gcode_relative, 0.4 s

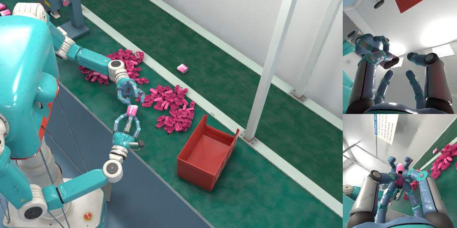R 402 33 162, 21 95 24, -24 29 -93, 16, tips 0 -13 120, 16 0 122, 0 17 123, -17 0 123. L 415 103 178, 43 -89 14, 89 39 -26, 42, tips 0 28 123, 28 0 123, 0 -28 123, -27 0 123. Camera 539 -938 1376, 1 64 -77, 100 2 3

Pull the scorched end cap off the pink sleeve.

T1 G91 G1 X0.0 Y0.0 Z0.0 A0.0 B0.0 C0.0 S1.7
T2 G91 G1 X-7.6 Y-21.6 Z-7.2 A-1.7 B0.9 C2.4 S42.1
